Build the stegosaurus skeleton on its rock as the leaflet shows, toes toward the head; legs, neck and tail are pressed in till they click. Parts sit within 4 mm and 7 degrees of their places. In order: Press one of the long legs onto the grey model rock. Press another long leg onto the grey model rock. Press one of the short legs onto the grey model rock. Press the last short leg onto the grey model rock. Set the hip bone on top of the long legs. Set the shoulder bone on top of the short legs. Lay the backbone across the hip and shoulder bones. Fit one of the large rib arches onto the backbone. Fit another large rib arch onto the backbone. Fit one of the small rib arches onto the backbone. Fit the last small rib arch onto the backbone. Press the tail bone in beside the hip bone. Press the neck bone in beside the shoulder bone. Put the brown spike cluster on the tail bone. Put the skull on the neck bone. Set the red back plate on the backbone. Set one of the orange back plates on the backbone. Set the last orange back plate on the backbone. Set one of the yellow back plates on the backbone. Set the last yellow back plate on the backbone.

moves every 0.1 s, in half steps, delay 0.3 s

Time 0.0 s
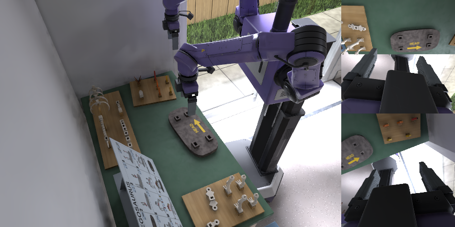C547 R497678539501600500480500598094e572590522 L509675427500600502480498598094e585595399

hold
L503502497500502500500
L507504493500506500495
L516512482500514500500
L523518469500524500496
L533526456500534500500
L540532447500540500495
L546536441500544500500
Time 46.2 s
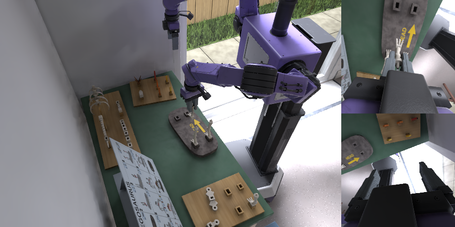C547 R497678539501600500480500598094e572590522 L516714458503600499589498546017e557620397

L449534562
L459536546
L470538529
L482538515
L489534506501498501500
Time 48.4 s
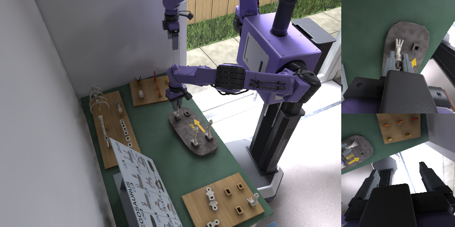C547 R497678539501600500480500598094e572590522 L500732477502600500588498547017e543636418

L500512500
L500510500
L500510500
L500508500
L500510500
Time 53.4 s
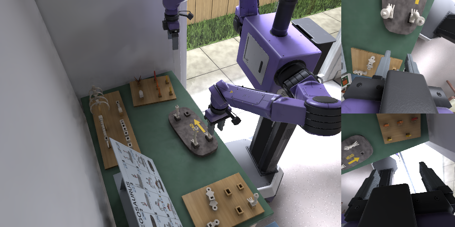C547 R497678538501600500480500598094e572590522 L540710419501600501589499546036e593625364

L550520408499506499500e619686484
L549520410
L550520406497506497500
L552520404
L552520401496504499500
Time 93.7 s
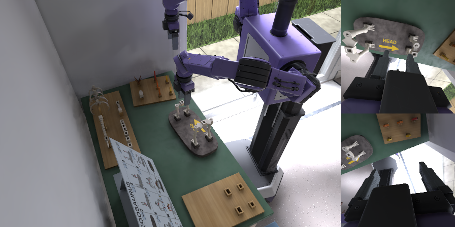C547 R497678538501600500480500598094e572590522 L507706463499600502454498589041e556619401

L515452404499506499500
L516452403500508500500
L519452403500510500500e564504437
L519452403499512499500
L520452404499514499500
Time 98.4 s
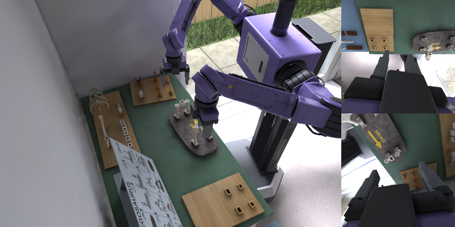C547 R498689473500600501400500492094e534606544 L521668390501600502480498598041e600625362

R497500503 B503500453
L496500507 B504500441
R497500506 B505500433
R500500506 B505500431
B505500434
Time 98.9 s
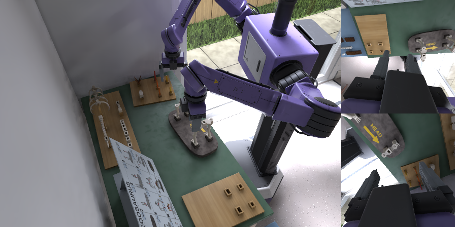C547 R496689484500600501400500501094e538606550 L511669399501600502489498599041e590625364

B504500442
L501498499 B503500454
R501500496 B502500470
L501498496 B503500488
L503500494 B511500499
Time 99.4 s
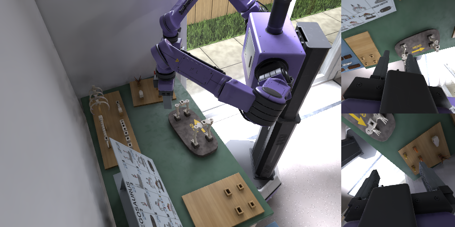C547 R496689513501600500403501524094e551606567 L490669426501600502512498599041e558625374

B525500502
R493502499 B540500501
L486506503 B551500500
B555500500
B551500500
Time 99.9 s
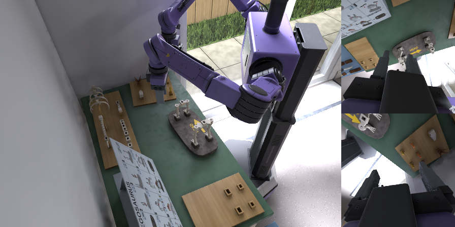C547 R489688517500600501404500528094e546606571 L480668431501600502516498599041e542625378

B541500500
B526500501
L513494499500500503500 B511500504
B503500511
R510500518 B501500522
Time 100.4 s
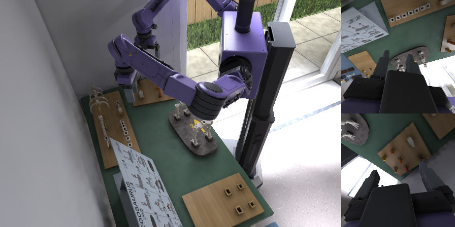C547 R463689520501600501404501528094e523606575 L455669434502600502516498599041e520625382

R504502516e493504490 L506496517 B502500536
L499502501 B503500549
B505500560
R499500479 L499506479 B506500567
B506500575
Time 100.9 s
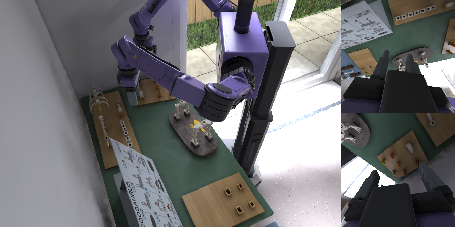C547 R462689514500600500402500520094e518606573 L460668428501600501508499600041e525624379

B506501579
B506501579
B506501577
B506501573
B505501566
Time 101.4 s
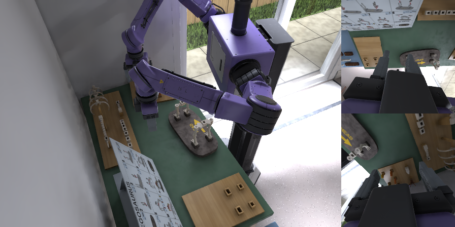C547 R459689477500600501400501491094e493607548 L482669394500600502480498598041e560626367

B505500557
B504500546
B503500533
R497500506 L497498506 B501500519
hold
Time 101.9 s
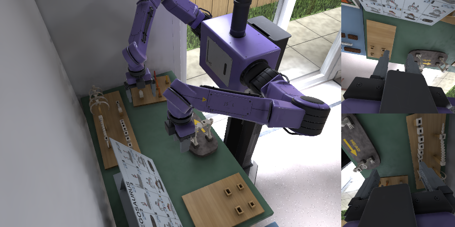C547 R463689452500600501404501471094e483607530 L503669375500600502459498591041e584625366

R497500506
L497500503
hold
hold
hold
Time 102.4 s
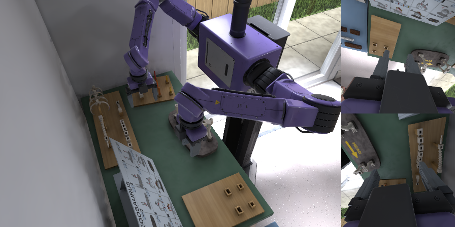C547 R464689447500600501406500466094e480607524 L508668372500600502455498589041e591625366

R494506500500500500497
R487514501500500500489
R473532501
R460546503500500500489
R446562502
R439572504500500500489
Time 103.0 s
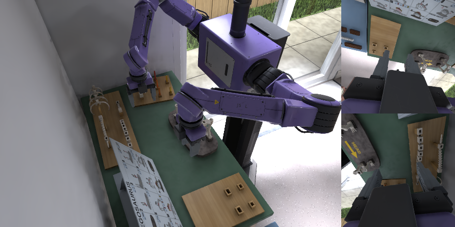C547 R463689447500600501406500466083e479607524 L508669372500600502455498589041e591625366

R434578504
R431580504499500501490
R431582504
R431582504499502501492e468564484
R436578504
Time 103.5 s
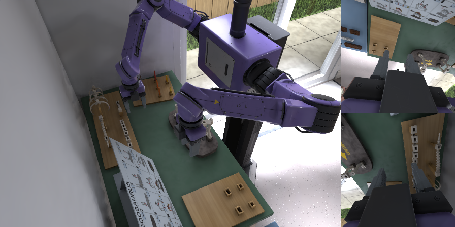C547 R453701447501600501406501466061e474614522 L507669372500600502455498589041e591625366

R442574504500500500497
R456566504
R469560503
R483550503
R493540501
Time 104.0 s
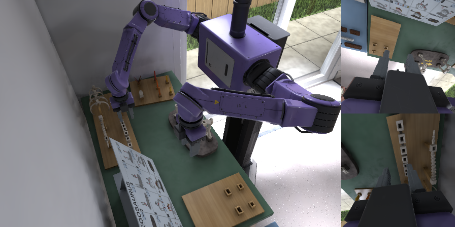C547 R439719448501600501406501466040e467629517 L507669372500600502455498589041e591625366

R499528501
R500520500
hold
hold
hold
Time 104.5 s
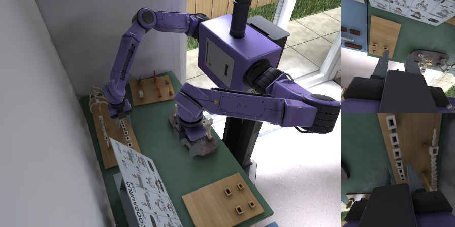C547 R436727448501600501406501466040e466633516 L507669372500600502455498589041e591625366

hold
R500502500
R499504501
R497510500
R497516500
R497524500
R497528500
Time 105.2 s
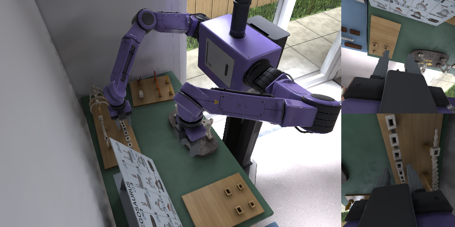C547 R436729448500600501406501466040e466634515 L508669372500600502455498589041e591625366

R499530501
R499528501
R499528501
R500528500
R500526500
